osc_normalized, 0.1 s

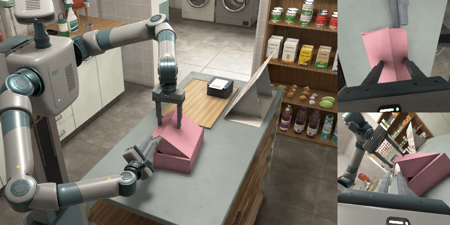R 590 -126 138, -1 100 0, 57 1 -82, 24. L 625 -1 151, 1 0 -100, -100 -2 -1, 76. Base. Camera 1034 -1204 992, -28 81 -52, 95 31 -1

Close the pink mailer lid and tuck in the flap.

[0.000, -0.015, 0.005, 0.000, 0.000, 0.000, 0.63, 0.000, 0.000, 0.000, 0.000, 0.000, 0.000, -0.18, 0.000, 0.000, 0.000]
